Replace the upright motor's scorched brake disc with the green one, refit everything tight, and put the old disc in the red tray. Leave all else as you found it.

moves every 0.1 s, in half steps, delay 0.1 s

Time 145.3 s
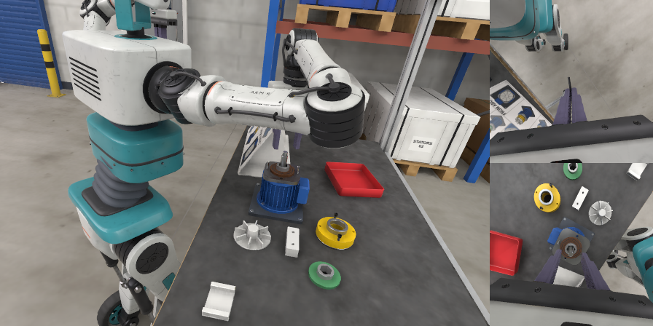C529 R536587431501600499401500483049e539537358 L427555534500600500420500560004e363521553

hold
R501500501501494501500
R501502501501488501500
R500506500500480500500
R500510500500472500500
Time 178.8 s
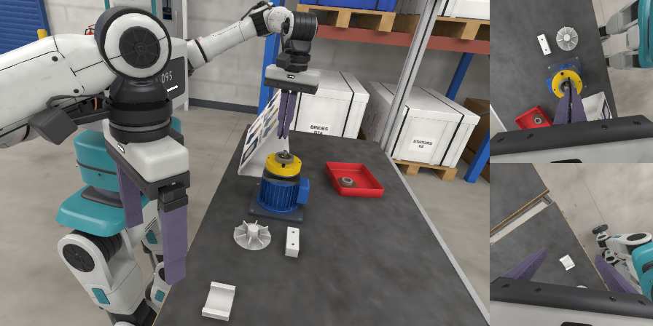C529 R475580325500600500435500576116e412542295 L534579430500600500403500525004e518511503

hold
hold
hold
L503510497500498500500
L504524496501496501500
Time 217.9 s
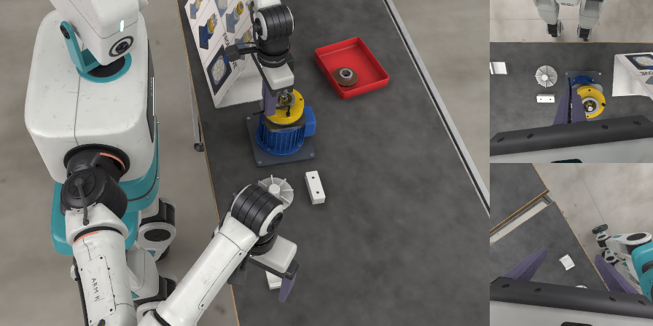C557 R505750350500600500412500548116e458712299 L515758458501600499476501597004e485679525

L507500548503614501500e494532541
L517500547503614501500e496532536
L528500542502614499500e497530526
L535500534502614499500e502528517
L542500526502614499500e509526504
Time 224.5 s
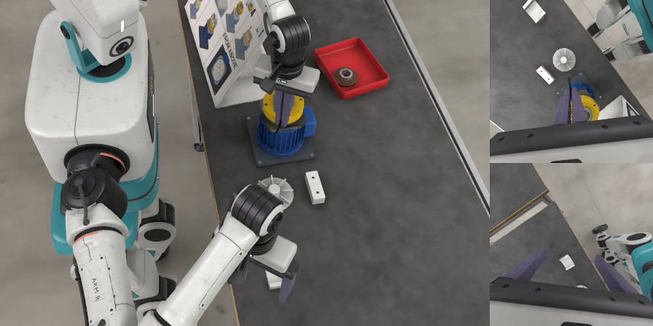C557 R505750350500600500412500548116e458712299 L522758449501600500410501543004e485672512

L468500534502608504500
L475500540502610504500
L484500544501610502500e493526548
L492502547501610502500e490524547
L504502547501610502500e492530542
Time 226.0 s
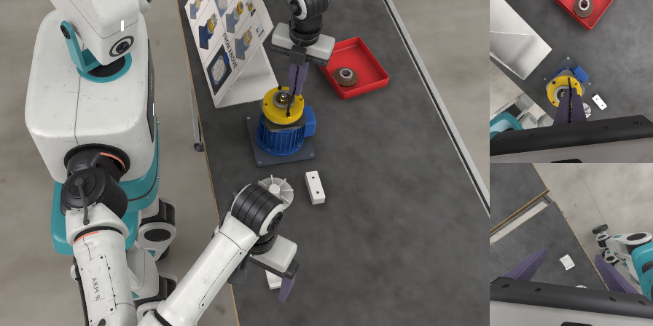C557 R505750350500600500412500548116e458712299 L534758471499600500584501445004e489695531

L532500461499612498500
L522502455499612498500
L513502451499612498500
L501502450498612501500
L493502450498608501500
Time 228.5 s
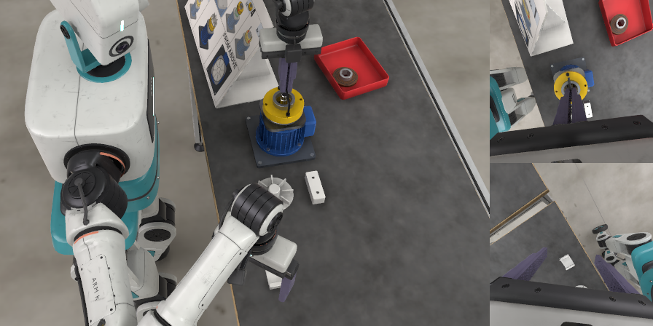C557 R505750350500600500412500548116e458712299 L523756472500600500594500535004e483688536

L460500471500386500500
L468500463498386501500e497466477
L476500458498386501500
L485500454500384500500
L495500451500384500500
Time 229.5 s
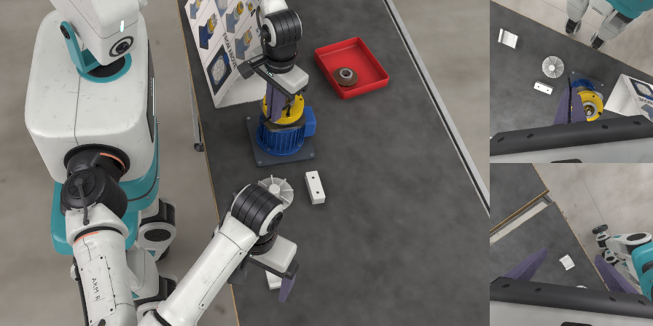C557 R505750350500600500412500548116e458712299 L520756450500600500418499557004e485672513

L539500485499402498500
L532500493500422500500
L519500497500456500500
hold
hold
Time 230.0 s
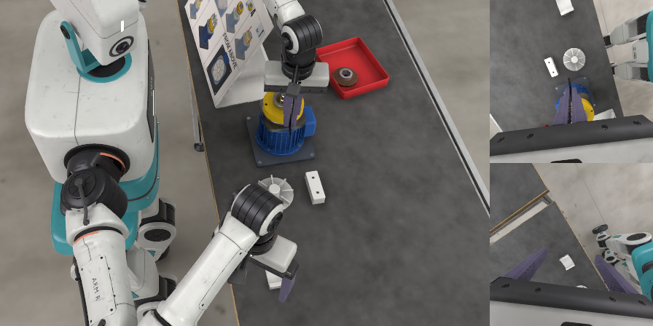C557 R505750350500600500412500548116e458712299 L527756447500600500400500502004e485670507

hold
L500500504500500500500
L501502506
L501504506
L501506502
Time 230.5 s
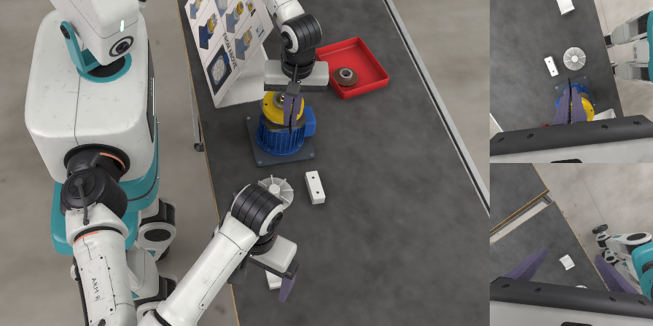C557 R505750350500600500412500548116e458712299 L527757448500600500400500502004e485670508

L500508500
L500508500
L500506500
hold
hold
L489502501500520500500
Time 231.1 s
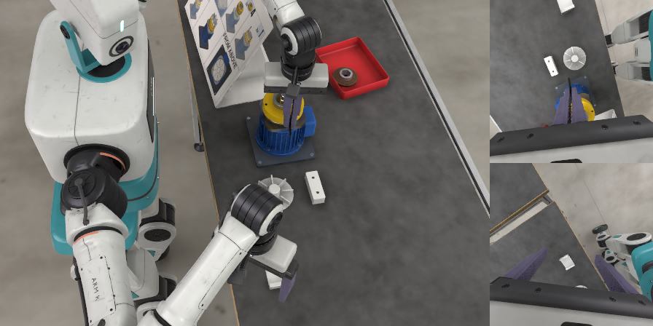C557 R505750350500600500412500548116e458712299 L527758448500600500400500502004e486671508

L478502505500546500500
L467502510500576500500
L460502518499598503500
L463500528499608503500
L468500534501608502500e494520550
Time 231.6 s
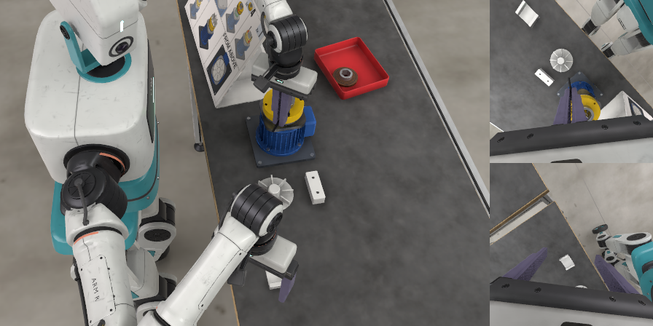C557 R505750350500600500412500548116e458712299 L520758450501600500416501554004e485673514

L476502541501608502500e493520548
L484502544503610501500
L495502547503610501500
L504500547501608502500
L514500545501608502500
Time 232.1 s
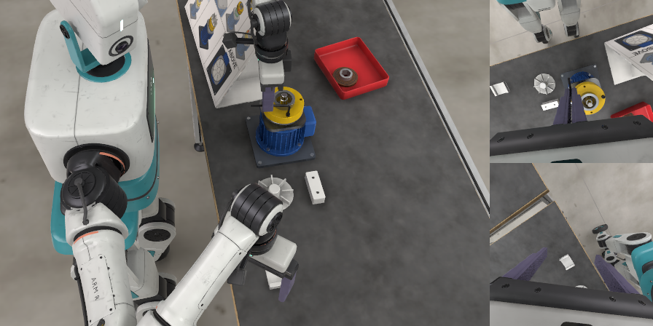C557 R505750350500600500412500548116e457711299 L515758463501600499515500599004e483682532

L523500540503610501500e499530525
L531502534504610498500e503524514
L537502528502610499500e506524508
L543502519502610499500e513524498
L546502510502610499500e517522489
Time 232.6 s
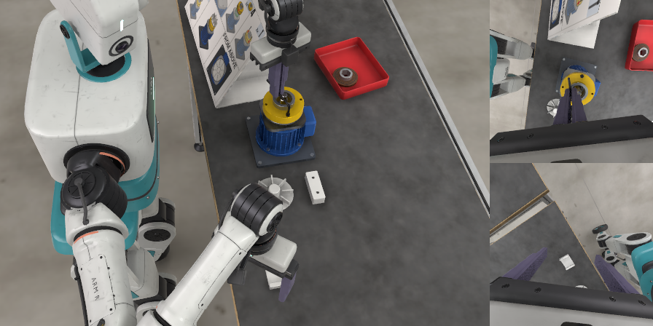C557 R505750350500600500412500548116e457712299 L522758472500600499593501537004e484690536

L547502499501610497500e520520483
L546502490501610497500e522518478
L544502480501610497500e528516466
L539502471500610500500e526512462
L531502464499610498500e527512460
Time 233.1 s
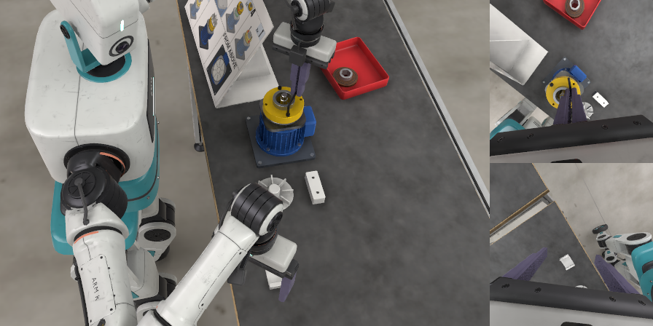C557 R505750350500600500412500548116e458712299 L535758471499600500578501438004e490695529

L523502457499610498500
L514502453499610498500
L504502451499610498500
L493502452499612498500
L485502454500608500500
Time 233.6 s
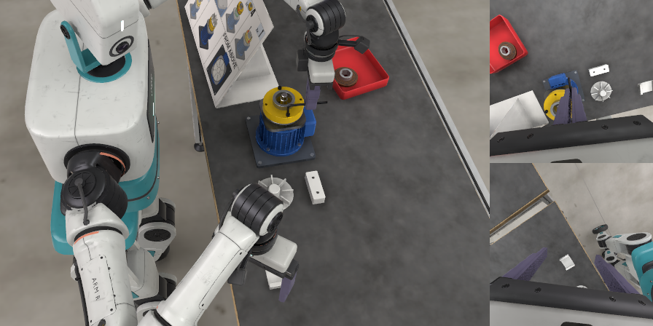C557 R505750350500600500412500548116e458711299 L539758459500600500485500401004e496698519

L480502461501594502500
L479502472498574501500
L489502488498532501500e499496498
L501500502500492500500
L504494504500484500500
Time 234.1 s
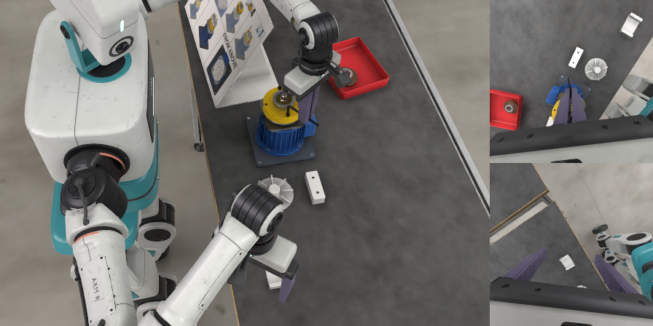C557 R505750350500600500412500548116e458712299 L536758452500600500431500428004e497698516

L501488502500490500500
L503486505500482500500
L509490513500464500500
L514496527500432500500
L515500537500406500500
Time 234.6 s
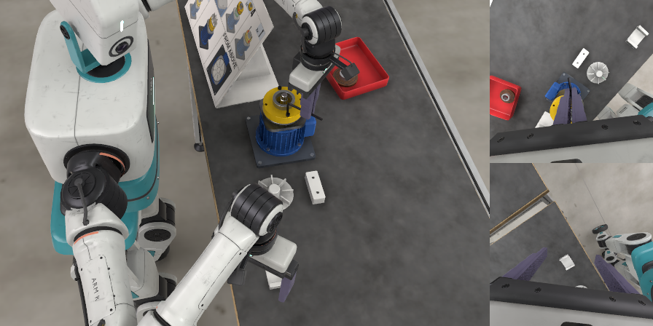C557 R505750350500600500412500548116e458712299 L537756454500600500446500416004e496697516

L507500544499394498500
L499500547500388500500
L488500547500386500500e478486540
L479500542500386500500e474482542
L469500536500386500500e473484540
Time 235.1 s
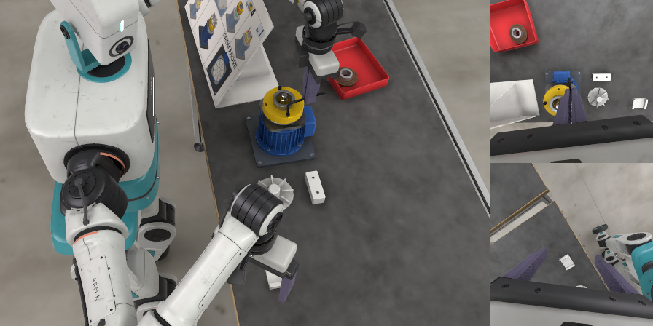C557 R505750350500600500412500548116e458712299 L538756466500600500542500409004e492695525

L461500529498386501500e473484539
L455500518498386501500e473482531
L453500508499386503500
L453500499500386500500
L453500490500386500500
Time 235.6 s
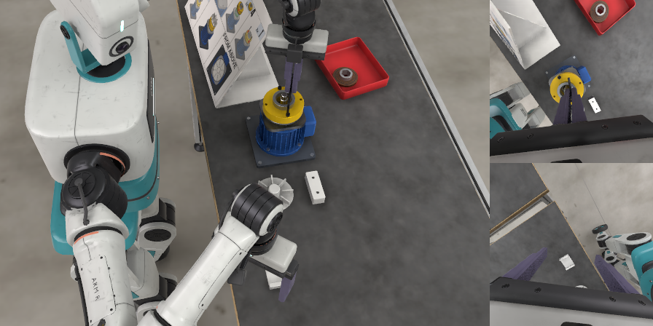C557 R505750350500600500412500548116e458712299 L526756472500600500600500506004e484689536

L456500480500386500500e487470497
L462500470499384503500e493466486
L469500462498384501500e498466474
L477502455500386500500e502466465
L487500453500386500500e505466457
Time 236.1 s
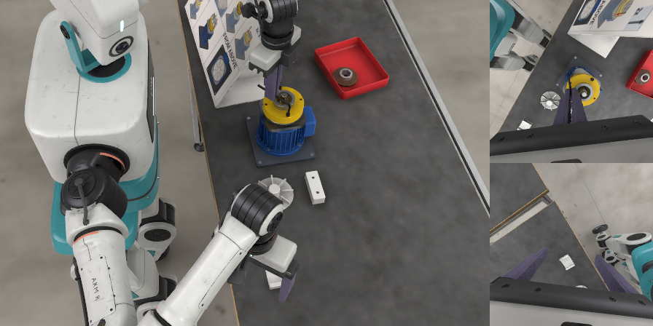C557 R505750350500600500412500548116e458712299 L516756465500600500540500592004e482680530

L497500450500386500500e507466452
L510500453500386500500e507468447
L519500454499386498500
L528500459499384498500
L533500468499388498500
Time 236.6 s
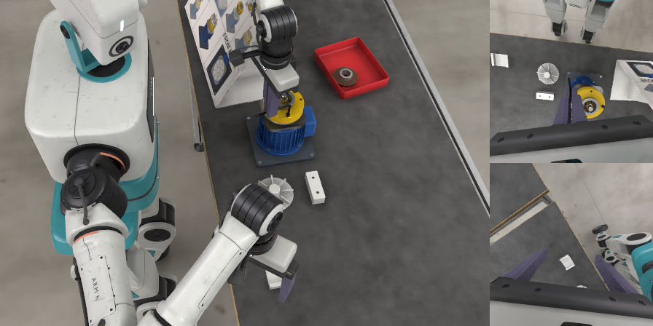C557 R505750350500600500412500548116e458711299 L517756452500600501437500578004e484672515

L534500478499402498500
L531500486499422498500
L519498493500456500500
L505498497500486500500
hold
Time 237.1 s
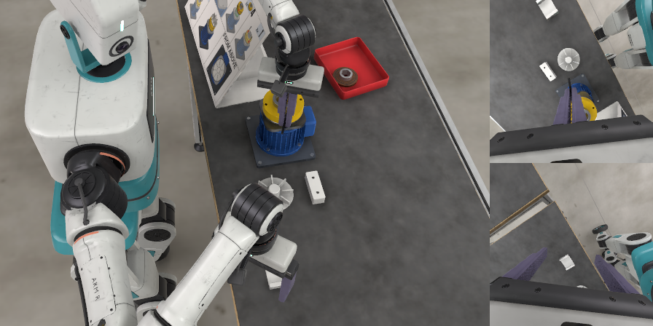C557 R505750350500600500412500548116e458711299 L524756447500600500402500520004e485670508

hold
L500502504
L500504509498504501500
L501504506
L501506502
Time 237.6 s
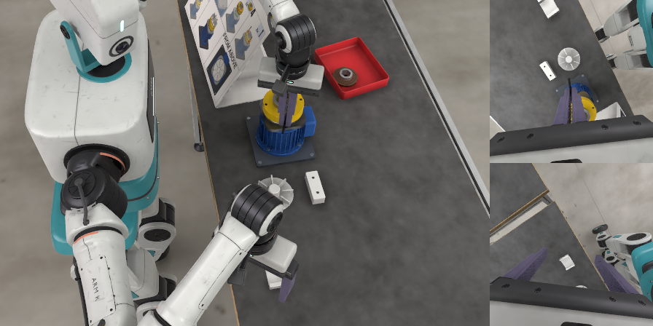C557 R505750350500600500412500548116e458712299 L524757449500600500402500521004e485670510

L500508500
L498508501
L498506501
hold
hold
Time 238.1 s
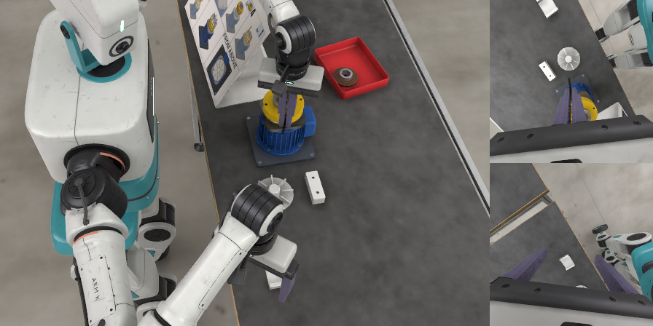C557 R505750350500600500412500548116e458711299 L524758448500600500402500521004e485671510

L499506498
L498508496
hold
hold
hold
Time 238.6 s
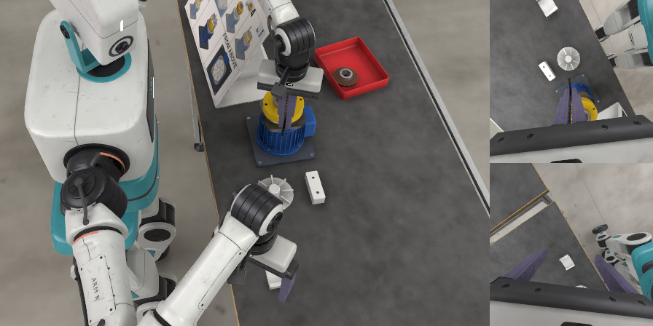C557 R505750350500600500412500548116e458711299 L524759448500600500402500521004e485671509

L488502504498522501500
L479500508498548501500
L469500518498576501500
L464500527500598500500e494514546
L467500537501608502500e493518548
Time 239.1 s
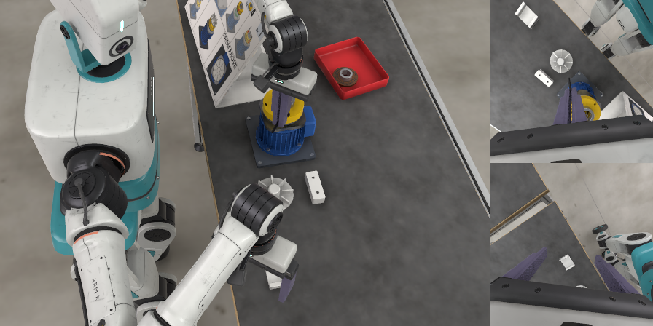C557 R505750350500600500412500548116e458712299 L519759451501600499421501562004e484673517

L474500542503610501500
L485500546503610501500
L495500547503610501500
L505500549503610501500
L515500546502610499500e494530537
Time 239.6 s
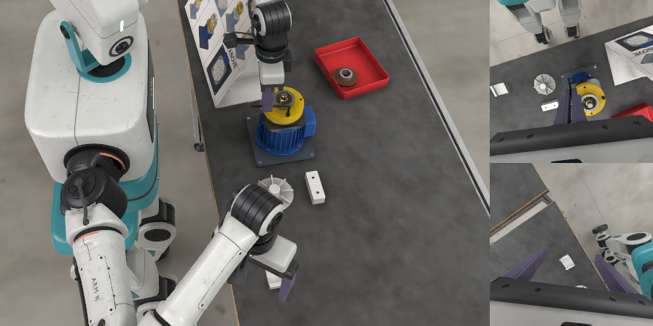C557 R505750350500600500412500548116e458712299 L514759463500600499515501599004e482682532

L524500542502612499500e497526529
L532500536502612499500e503528519
L539500527502610499500e507528510
L543500519502610499500e512526501
L547500508501612497500e517522489
